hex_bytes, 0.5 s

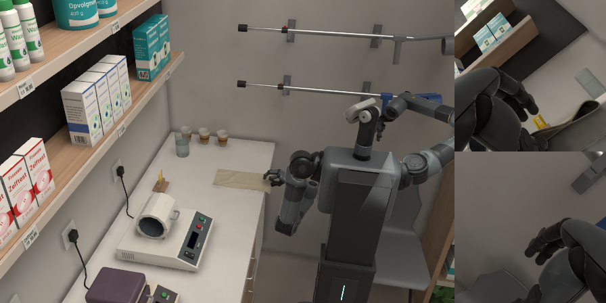R 729 1055 1827, 0 100 0, -6 0 100, 60, tips 17 8 124, 27 85 124, 6 85 125, -13 40 67. L 211 1303 1781, -87 45 20, 44 89 -12, 30, tips 17 -23 124, 26 -69 125, 6 -70 124, -13 -40 67. Camera 2238, 0 54 84, 100 0 0

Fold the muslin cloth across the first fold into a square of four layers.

8008008008008008005FD800800800800800800800800800800800800800800800800800800DD48017A28017F6865801800851801800800800
